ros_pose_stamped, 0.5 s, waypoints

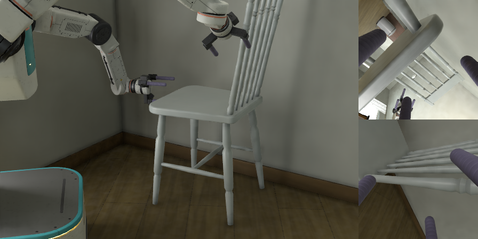R 790 68 747, 46 74 -50, -1 56 83, 116. L 655 594 447, 87 -49 1, 42 76 49, 116. Camera 315 -1495 1024, 17 93 -33, 98 -19 -2
right_pose: {position: {x: 0.7898, y: 0.0675, z: 0.7472}, orientation: {x: 0.109, y: 0.858, z: 0.455, w: 0.210}}
right_gripper: {position: 0.1160}
left_pose: {position: {x: 0.6555, y: 0.5936, z: 0.4468}, orientation: {x: 0.344, y: 0.614, z: 0.002, w: 0.710}}
left_gripper: {position: 0.1160}

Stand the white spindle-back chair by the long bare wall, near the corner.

right_pose: {position: {x: 0.7897, y: 0.0652, z: 0.7468}, orientation: {x: 0.109, y: 0.858, z: 0.455, w: 0.210}}
left_pose: {position: {x: 0.6555, y: 0.5928, z: 0.4483}, orientation: {x: 0.344, y: 0.614, z: 0.002, w: 0.710}}
